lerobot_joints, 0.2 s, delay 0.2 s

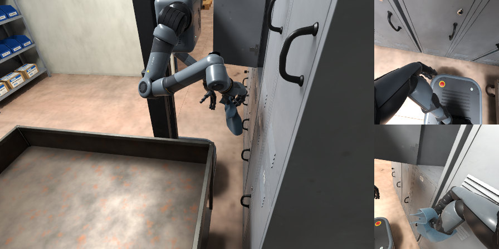R joints -24 20 32 138 77 -98 -25, 324 -330 955, -11 31 -94, 83 55 8, 3, tips 16 28 123, 23 47 124, 6 47 124, -13 48 121. L joints -42 16 -21 99 23 -44 44, 154 178 587, -32 -65 -69, -65 -38 66, 96, tips 17 13 122, 29 -106 123, 6 -107 125, -18 -107 121. Torso joints 705. Camera 328 -1198 1501, -18 77 -62, 98 19 -6
{"right_j1.pos": -24.4, "right_j2.pos": 20.0, "right_j3.pos": 32.5, "right_j4.pos": 137.9, "right_j5.pos": 77.0, "right_j6.pos": -97.8, "right_j7.pos": -25.1, "right_grip.pos": 3, "right_thumb_x.pos": 15.8, "right_thumb_y.pos": 28.1, "right_thumb_z.pos": 123.1, "right_index_x.pos": 23.5, "right_index_y.pos": 47.0, "right_index_z.pos": 123.7, "right_middle_x.pos": 5.6, "right_middle_y.pos": 47.1, "right_middle_z.pos": 124.4, "right_ring_x.pos": -12.7, "right_ring_y.pos": 48.1, "right_ring_z.pos": 121.1, "left_j1.pos": -42.5, "left_j2.pos": 15.9, "left_j3.pos": -20.9, "left_j4.pos": 98.9, "left_j5.pos": 23.3, "left_j6.pos": -44.2, "left_j7.pos": 44.4, "left_grip.pos": 100, "left_thumb_x.pos": 17.1, "left_thumb_y.pos": 12.6, "left_thumb_z.pos": 122.0, "left_index_x.pos": 29.1, "left_index_y.pos": -106.2, "left_index_z.pos": 123.4, "left_middle_x.pos": 5.6, "left_middle_y.pos": -107.0, "left_middle_z.pos": 124.6, "left_ring_x.pos": -18.0, "left_ring_y.pos": -107.0, "left_ring_z.pos": 121.0, "t1.pos": 704.8}

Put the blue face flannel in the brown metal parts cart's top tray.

{"right_j1.pos": -30.3, "right_j2.pos": 22.1, "right_j3.pos": 46.4, "right_j4.pos": 136.9, "right_j5.pos": 80.7, "right_j6.pos": -94.9, "right_j7.pos": -25.2, "right_grip.pos": 0, "right_thumb_x.pos": 17.6, "right_thumb_y.pos": 36.3, "right_thumb_z.pos": 121.9, "right_index_x.pos": 22.6, "right_index_y.pos": 41.3, "right_index_z.pos": 122.1, "right_middle_x.pos": 5.6, "right_middle_y.pos": 44.2, "right_middle_z.pos": 122.8, "right_ring_x.pos": -12.6, "right_ring_y.pos": 47.8, "right_ring_z.pos": 120.9, "left_j1.pos": -42.3, "left_j2.pos": 15.9, "left_j3.pos": -20.9, "left_j4.pos": 98.7, "left_j5.pos": 23.3, "left_j6.pos": -44.2, "left_j7.pos": 44.3, "left_grip.pos": 100, "left_thumb_x.pos": 17.1, "left_thumb_y.pos": 12.6, "left_thumb_z.pos": 122.0, "left_index_x.pos": 29.1, "left_index_y.pos": -106.2, "left_index_z.pos": 123.4, "left_middle_x.pos": 5.6, "left_middle_y.pos": -107.0, "left_middle_z.pos": 124.6, "left_ring_x.pos": -18.0, "left_ring_y.pos": -107.0, "left_ring_z.pos": 121.0, "t1.pos": 705.3}
